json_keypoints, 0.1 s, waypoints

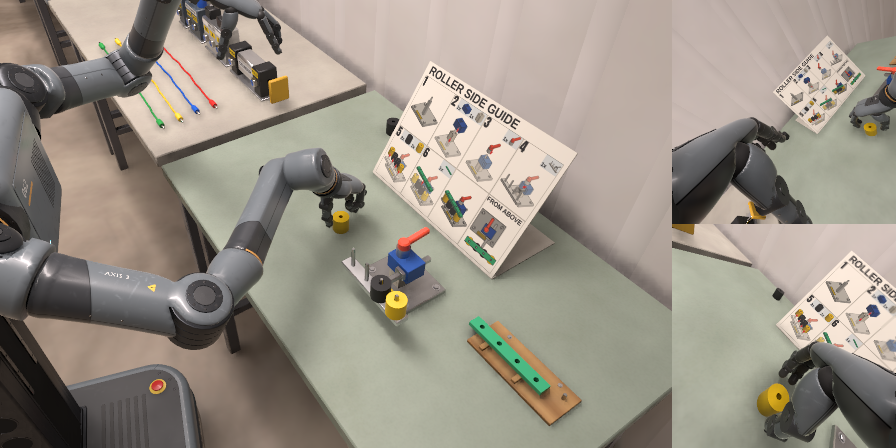R 670 31 49, 0 0 -100, 87 50 0, 55, tips 17 11 123, 27 82 125, 6 82 124, -13 40 67. L 543 271 338, 0 0 -100, -100 0 0, 96, tips 17 13 122, 29 -106 123, 6 -107 125, -18 -107 121. Base. Camera 393 -832 892, 21 69 -70, 95 -30 0
{"right": {"points": [669.9, 30.9, 168.6, 637.7, 12.3, 48.5, 702.9, 49.5, 48.8], "thumb": [16.7, 10.7, 123.5], "index": [26.8, 82.3, 124.7], "middle": [5.6, 82.3, 124.4], "ring": [-13.1, 40.3, 66.7]}, "left": {"points": [543.5, 270.6, 458.0, 485.4, 270.6, 338.1, 601.4, 270.6, 338.0], "thumb": [16.9, 12.6, 122.0], "index": [29.1, -106.0, 123.5], "middle": [5.6, -106.9, 124.6], "ring": [-18.0, -107.0, 121.0]}, "base": [0.0, 0.0, 0.000]}

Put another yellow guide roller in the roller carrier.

{"right": {"points": [672.3, 32.4, 156.8, 641.0, 14.8, 37.0, 702.3, 49.1, 36.6], "thumb": [16.7, 14.7, 123.5], "index": [26.3, 78.5, 124.7], "middle": [5.6, 78.7, 124.4], "ring": [-13.3, 40.2, 65.9]}, "left": {"points": [543.7, 270.5, 458.1, 485.6, 270.5, 338.1, 601.6, 270.5, 338.0]}, "base": [0.1, 0.0, 0.001]}
